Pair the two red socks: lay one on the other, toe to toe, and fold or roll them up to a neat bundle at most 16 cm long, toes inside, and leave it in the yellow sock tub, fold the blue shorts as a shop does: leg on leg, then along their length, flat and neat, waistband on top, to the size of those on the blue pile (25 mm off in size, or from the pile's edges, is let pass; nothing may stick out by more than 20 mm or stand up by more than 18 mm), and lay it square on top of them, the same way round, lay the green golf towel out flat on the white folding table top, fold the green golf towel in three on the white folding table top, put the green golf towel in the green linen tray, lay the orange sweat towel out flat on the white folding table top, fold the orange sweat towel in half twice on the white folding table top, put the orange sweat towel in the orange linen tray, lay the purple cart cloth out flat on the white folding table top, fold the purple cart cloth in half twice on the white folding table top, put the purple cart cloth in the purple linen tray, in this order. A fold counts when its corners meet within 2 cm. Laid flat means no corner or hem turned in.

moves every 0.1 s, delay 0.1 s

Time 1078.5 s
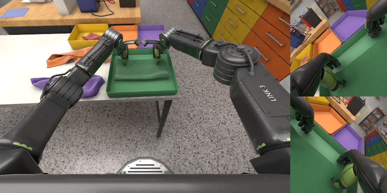C555 R519618404501600500482500598054t515510624i521579626m504579626r488580622l472582609e563555316 L473618402500600500498500400050t515486625i521421626m504420625r487420621l472419609e437578310 E500555

R500488500503501501500t500501501 L500488501503500499500
R500482500503500501500t500503501 L500483501504500499500
R500479499504500501500t500504500 L501479501504500500500t500499500
R501477499504500501500 L500476500504500500500
R501476498504500501500 L500474499504500500500e494492503
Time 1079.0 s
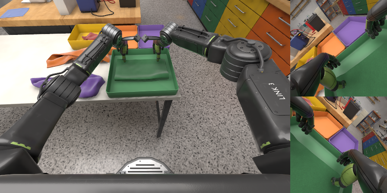C555 R519611405499600506483494598052t515513624i521579626m504579626r488580622l472582609e567551316 L473611403500600506498506400051t515487625i521421626m504420625r487420621l472419609e435577310 E500555

R501475496503500501500t500501500e507485499 L499474498503500500500e493491503
R501475495503500500500 L499475496503500500500
R502475493503500500500 L498475493503500500500
R503476490502500501500 L498475490502500500500
R504475488502500501500 L498475488502500500500
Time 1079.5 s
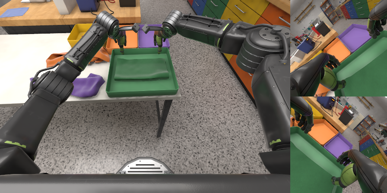C555 R520597403498599512483488598050t515514624i521579626m504579626r488580622l472582609e573542315 L472597402500599512498512401050t515486625i521421626m504420625r487420621l472419609e431573310 E500555

R504476487 L497476487502500500500
R504479487501500500500 L497479487
R503482488 L497483488
R502487490e505490497 L498487490500500500500
R502491493500500500500 L499491493
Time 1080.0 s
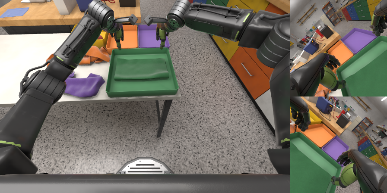C555 R522586397497599514484486598050t515514624i521579626m504579626r488580622l472582609e582534312 L471585395500599514498514401050t515486625i521421626m504420625r487420621l472419609e425571310 E500555

L500495496
L500498498
R500499499
hold
hold
B501505500
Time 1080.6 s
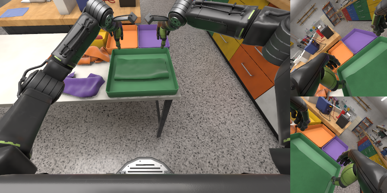C555 R522585396497599514484486598050t515514624i521579626m504579626r488580622l472582609e582533311 L471584394500599514498514401050t515486625i521421626m504420625r487420621l472419609e425571309 E500555

B503513500
B504523500
B506532500
B508540500
B509547500
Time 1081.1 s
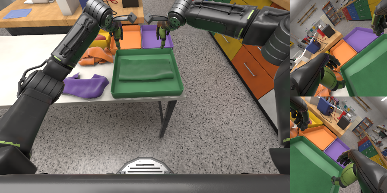C555 R521585396497599514483486598050t515514624i521579626m504579626r488580622l472582609e581533312 L470584395500599514498514401050t515486625i521421626m504420625r487420621l472419609e423571310 E500555

B510553500
B511558500
B512561500
B512564500
B512564500
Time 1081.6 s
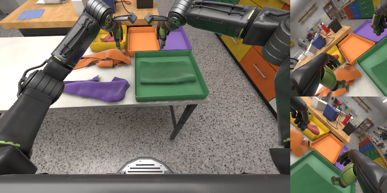C555 R522585396497599514483486598050t515514624i521579626m504579626r488580622l472582609e582533312 L470584394500599514498514401050t515486625i521421626m504420625r487420621l472419609e424571310 E500555

B512564500
B512561500
B511557500
B510553500
B509547500
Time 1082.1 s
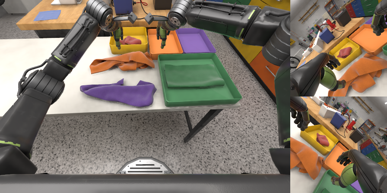C555 R522585396498599514483486598050t515514624i521579626m504579626r488580622l472582609e583533311 L471585394500599514498514401050t515486625i521421626m504420625r487420621l472419609e425571309 E500555

B507539500
B506531500
B504523500
B503513500
hold
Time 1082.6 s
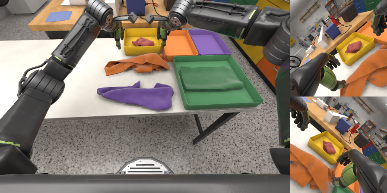C555 R523585396498599514483486598050t515514624i521579626m504579626r488580622l472582609e584533311 L471585394500599514498514401050t515486625i521421626m504420625r487420621l472419609e426571309 E500555

hold
hold
hold
hold
hold
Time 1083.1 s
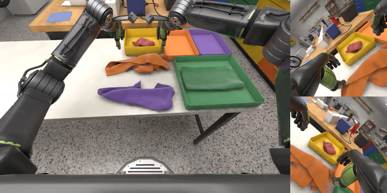C555 R522585396497599514484486598050t515514624i521579626m504579626r488580622l472582609e582533311 L471584394500599514498514401050t515486625i521421626m504420625r487420621l472419609e424571309 E500555

hold
hold
R501499496501500500500 L499499498500497500500
R502499494502501500500t500501500r500499500 L496499496500493500500t500498500i500501500
R503500492503501500500 L494500494500489500500t500499500m500501500
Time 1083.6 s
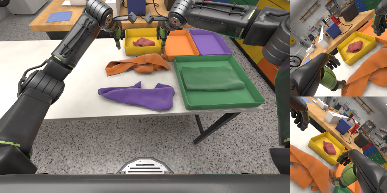C555 R522585396497599514483485598050t515514624i521579626m504579626r488580622l472582609e583533311 L470585394500599514500514401050t515486625i521421626m504420625r487420621l472419609e425571309 E500555

R504501491504501500500i500499500m500499500l501499500 L492501494499487500500t500498500m500501500
R504502490505502499500 L491502494499485500500t500500499
R504502490505502499500t500501500 L491503494499484500500t500499500r500501500
R503503490505501500500 L491503493499483500500
R503504490505501500500 L491503494499483500500t500499500i500501500l500501500
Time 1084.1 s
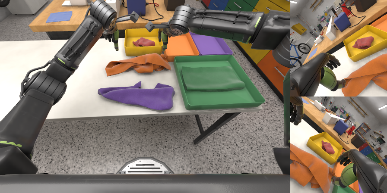C555 R524586392499597522486478596049t515515624i521578626m504579626r488579622l473581609e588533309 L466586392497599512525513404048t515485624i521421626m504421625r487420621l472419609e426572310 E500555

R503505490504502500500 L491504494499483500500t501500500m500501500
R504505491504502499500 L491505494499483500500t500499500m500501500
R503506491505502499500e505503498 L492506494499484500500t500501500
R502507492505501500500m500499500r500499500l500499500e504503499 L492507495499484499500t500499500i500501500r500501500
R503507493504501500500 L492507495499483499500t499500500
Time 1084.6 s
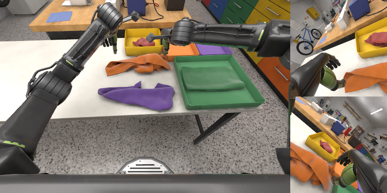C555 R526589388500595531489469594048t515515624i521578626m504578626r488579622l473581609e592535308 L461589389494599509554511417047t515484624i521422626m504422625r487421621l472420609e430573310 E500555

R504508493504502499500 L492506495499483499500t500499500l500501500
R503509494504502499500 L493507494499484500500m500501500
R502508494504501500500 L493507495499484500500t500499500i500501500m500501500
R503508495504501500500 L493508495499483499500
R503508495504502500500t500501500i500499500 L494508495499483499500t500499500r500501500
